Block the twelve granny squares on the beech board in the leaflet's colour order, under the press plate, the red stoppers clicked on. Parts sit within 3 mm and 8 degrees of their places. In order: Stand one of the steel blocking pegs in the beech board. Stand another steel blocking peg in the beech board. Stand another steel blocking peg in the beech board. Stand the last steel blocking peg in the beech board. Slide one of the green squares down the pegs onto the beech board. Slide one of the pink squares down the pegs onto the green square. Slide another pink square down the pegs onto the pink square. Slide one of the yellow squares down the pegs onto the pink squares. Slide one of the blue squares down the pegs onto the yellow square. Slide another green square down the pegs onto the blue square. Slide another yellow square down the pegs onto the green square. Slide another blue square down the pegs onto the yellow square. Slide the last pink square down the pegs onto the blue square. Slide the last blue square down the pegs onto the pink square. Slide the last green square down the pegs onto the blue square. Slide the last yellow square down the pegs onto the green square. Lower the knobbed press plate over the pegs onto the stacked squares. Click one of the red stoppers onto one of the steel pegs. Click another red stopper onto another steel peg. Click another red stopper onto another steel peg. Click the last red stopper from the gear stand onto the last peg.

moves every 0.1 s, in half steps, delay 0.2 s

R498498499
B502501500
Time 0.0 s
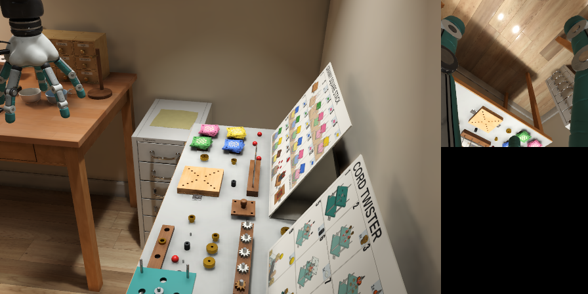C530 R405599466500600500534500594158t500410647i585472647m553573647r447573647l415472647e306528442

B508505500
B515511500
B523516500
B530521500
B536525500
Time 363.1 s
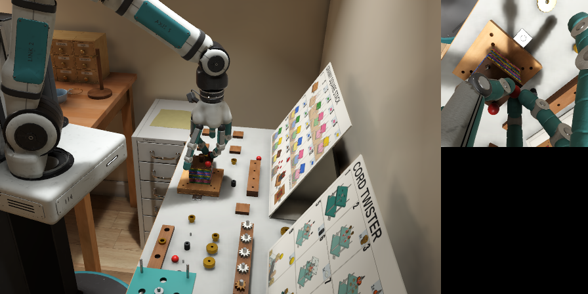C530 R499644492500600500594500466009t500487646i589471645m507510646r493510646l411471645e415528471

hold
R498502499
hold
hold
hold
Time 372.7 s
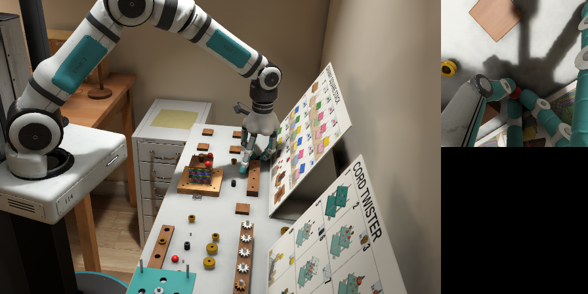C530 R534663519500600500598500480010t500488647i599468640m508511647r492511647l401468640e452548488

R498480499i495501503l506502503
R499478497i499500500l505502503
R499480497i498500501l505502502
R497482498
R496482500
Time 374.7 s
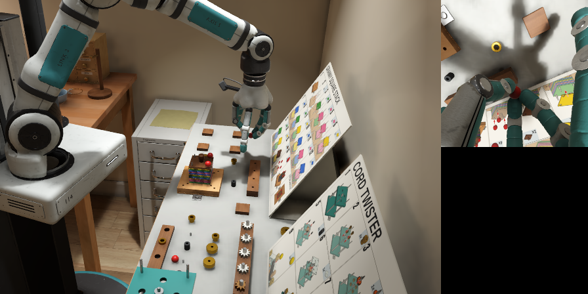C530 R525641514501600500600499510010t500488647i592470644m508511647r492511647l411472645e436536481

R462494478499468502500
R462492478500468500500
R462490478500468500500
R462492478500468500500
R462494478500468500500
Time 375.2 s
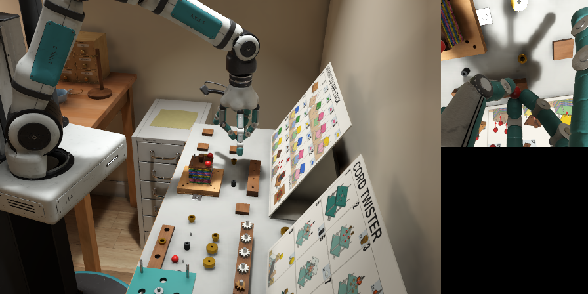C530 R515639508500600501592500539010t500488647i592470644m508511647r492511647l411472645e428532477

R463494477500468500500
R464490478499468502500
R465490481499470502500
R465490481500470500500
R465492481500470500500t500506497m495494496
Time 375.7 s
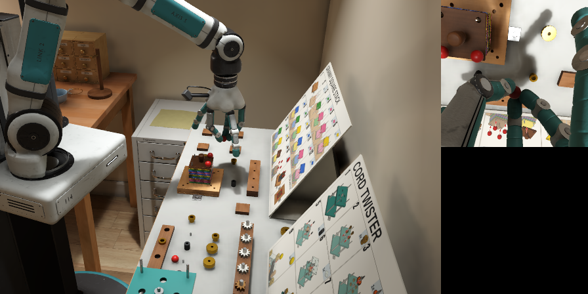C530 R507638503500600500578500563010t500488647i592470644m508511647r492511647l411472645e420529474

R467492482500472500500
R469494481500474500500
R471494482500478500500
R471496482500486500500
R472496485500494500500
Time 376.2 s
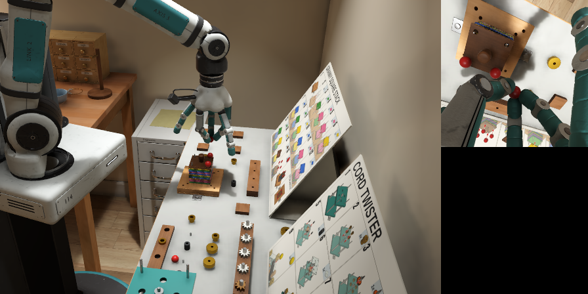C530 R497636498500600501556499583010t500488647i592470644m508510646r492511647l411472645e410527471

R473498486
R475502487
R480506487
R485510490
R489514491
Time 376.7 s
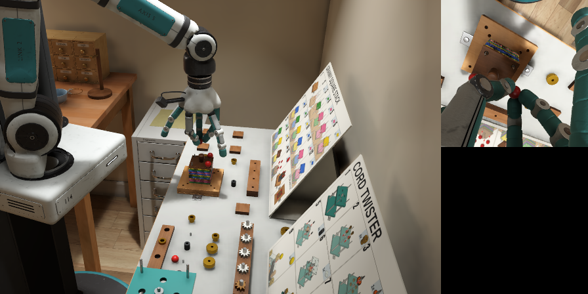C530 R491636494500600501553499585009t500488647i592470644m508510646r492511646l411472645e403526469

R491514492
R493512496t500507496m496496497r503494497
R497510498
R498508499
R498506499
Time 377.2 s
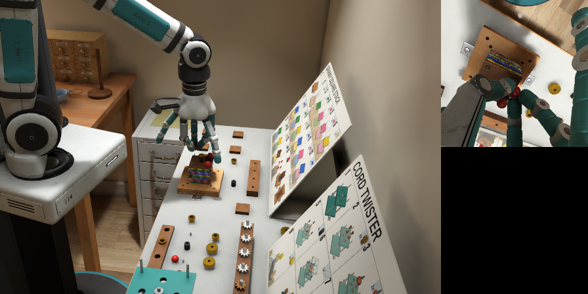C530 R488640493500600501553499585009t500488647i592470644m508510646r492511647l411472645e403526469

hold
hold
hold
R500500500
R499504502
R497506501
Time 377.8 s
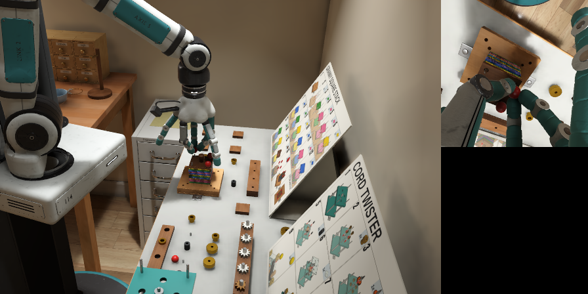C530 R488641493500600501553499585009t500488647i592470644m507510646r492511647l411472645e404526469

R498504499
R499502497
hold
R498502499
R498502499
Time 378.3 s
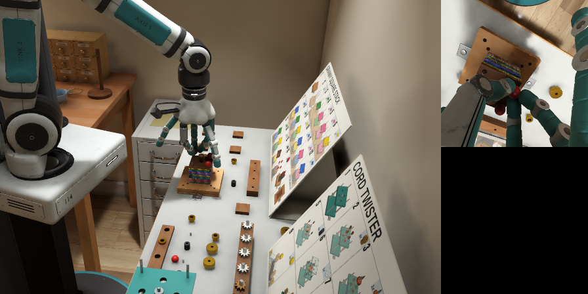C530 R488643493500600501553499585009t500488647i592470644m507510646r492511647l411472645e405526469

hold
R498500499m497496497r505494496
R498502499
hold
R498502499
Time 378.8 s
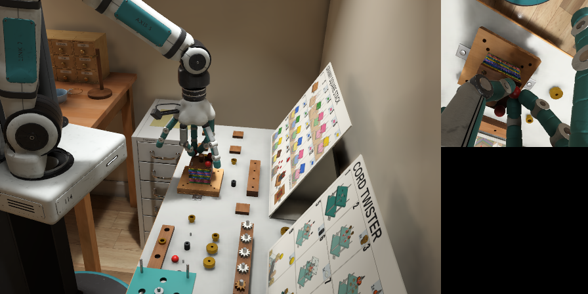C530 R488644493500600501553499585009t500488647i592470644m508510646r492511647l411472645e405526469

hold
R498502499
hold
R499500497
R499500497
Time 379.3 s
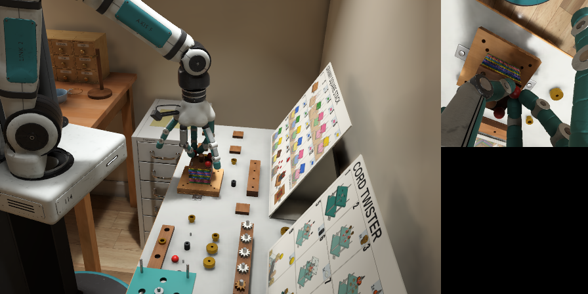C530 R488644493500600501553499585009t500488647i592470644m508510646r492511647l411472645e406526469

hold
R498500499
hold
hold
hold
hold
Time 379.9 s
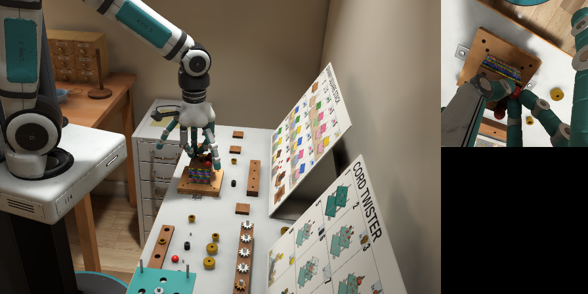C530 R488645493500600501553499585009t500488647i592470644m508510646r492511647l411472645e406526469

R499500497
hold
Rm497496498r504494496
R498500499
hold
Rt499509495i500500499m496495497r505492495l498499500
